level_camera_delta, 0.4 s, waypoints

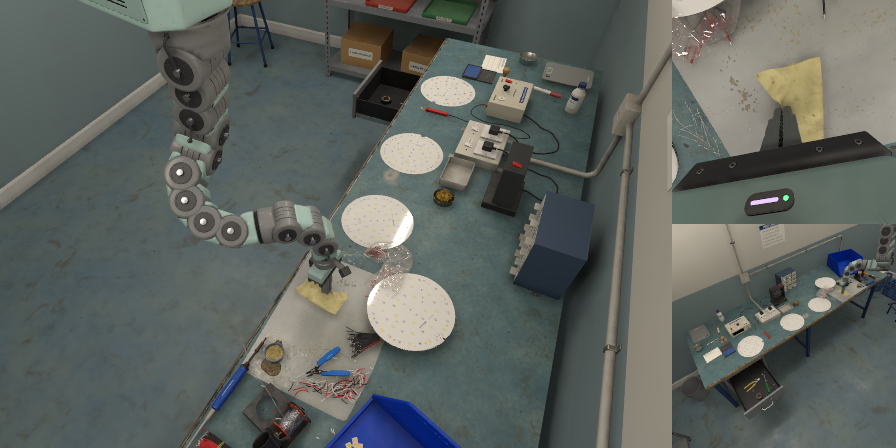R -34 1161 739, 1 100 2, -52 2 -86, 2. Base. Camera 1939, 0 76 65, 100 0 0

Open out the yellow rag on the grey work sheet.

R488466480530500482498 B500500500
